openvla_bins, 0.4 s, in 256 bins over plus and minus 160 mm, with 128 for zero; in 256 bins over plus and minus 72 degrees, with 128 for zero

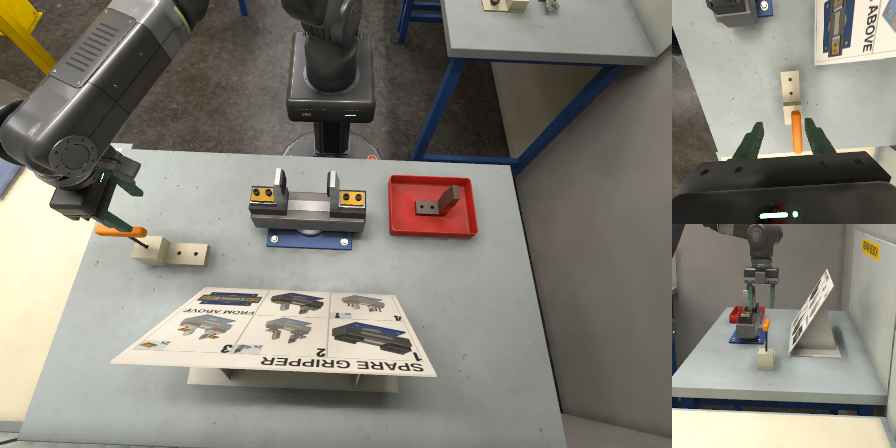R -361 -27 558, -1 39 92, -4 92 -39, 58. Camera 719, 2 -39 -92

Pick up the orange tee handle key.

99 141 131 128 128 128 145
